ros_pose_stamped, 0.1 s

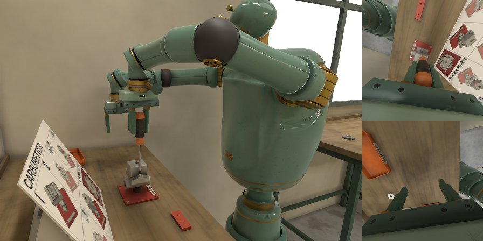R 532 -261 158, 1 0 -100, -98 -18 0, 80. L 478 41 237, 0 0 -100, 96 28 1, 29. Base. Camera 549 777 444, -26 -94 -23, -97 26 3
right_pose: {position: {x: 0.5323, y: -0.2611, z: 0.1577}, orientation: {x: -0.769, y: 0.639, z: -0.003, w: 0.001}}
right_gripper: {position: 0.0796}
left_pose: {position: {x: 0.4775, y: 0.0411, z: 0.2370}, orientation: {x: 0.599, y: 0.801, z: 0.002, w: 0.001}}
left_gripper: {position: 0.0289}
base: {forward: 0.0000, left: 0.0000, turn_left: 0.000}

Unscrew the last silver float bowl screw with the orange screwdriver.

right_pose: {position: {x: 0.5327, y: -0.2612, z: 0.1574}, orientation: {x: -0.769, y: 0.639, z: -0.003, w: 0.001}}
left_pose: {position: {x: 0.4771, y: 0.0413, z: 0.2345}, orientation: {x: 0.383, y: 0.924, z: 0.003, w: 0.000}}
left_gripper: {position: 0.0000}
base: {forward: 0.0001, left: 0.0002, turn_left: 0.000}
